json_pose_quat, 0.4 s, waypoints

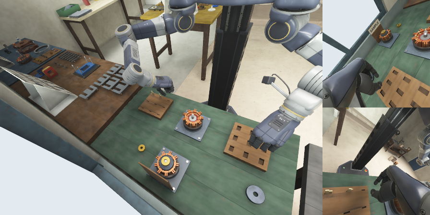R 356 -178 897, -6 6 -100, -85 53 9, 5, tips 15 32 124, 15 62 125, 7 44 74, -10 41 66, -21 39 60. L 462 254 932, 0 0 -100, -91 43 0, 5, tips 15 -33 124, 16 -61 125, 7 -44 74, -10 -40 66, -22 -39 60. Base. Camera 780 165 1441, -46 -45 -77, -53 83 -17
{"right": {"position": [0.356, -0.178, 0.897], "rotation": [0.013, 0.484, -0.874, -0.043], "gripper": 0.005, "thumb": [0.015, 0.032, 0.124], "index": [0.015, 0.062, 0.125], "middle": [0.007, 0.044, 0.074], "ring": [-0.010, 0.041, 0.066], "little": [-0.021, 0.039, 0.060]}, "left": {"position": [0.462, 0.254, 0.932], "rotation": [0.001, 0.536, -0.844, -0.001], "gripper": 0.005, "thumb": [0.015, -0.033, 0.124], "index": [0.016, -0.061, 0.125], "middle": [0.007, -0.044, 0.074], "ring": [-0.010, -0.040, 0.066], "little": [-0.022, -0.039, 0.060]}, "base": [0.000, 0.000, 0.000]}

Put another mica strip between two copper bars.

{"right": {"position": [0.347, -0.237, 0.885], "rotation": [0.027, 0.655, -0.754, -0.031], "gripper": 0.006, "thumb": [0.014, 0.032, 0.124], "ring": [-0.010, 0.040, 0.066]}, "left": {"thumb": [0.016, -0.033, 0.124], "little": [-0.021, -0.039, 0.060]}}
